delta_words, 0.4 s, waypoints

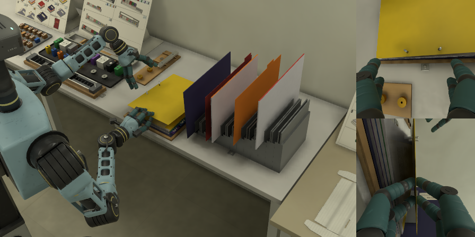R -194 1152 1306, 62 5 78, 4 -100 3, 0, tips 18 -6 130, 19 6 131, -19 6 131, -19 -6 131. L -221 1116 1510, 53 84 -15, -60 24 -76, 112, tips 19 66 131, 19 -66 131, -19 -66 131, -19 66 131. Base. Camera 1211, -5 67 74, 100 7 0

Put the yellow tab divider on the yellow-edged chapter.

R left 1 down 4 near 1 tipnear 13 tipleft 10 open 4t500496500i500504500m500504500r500496500 L right 1 up 1 near 1 tipaway 0 B500500500
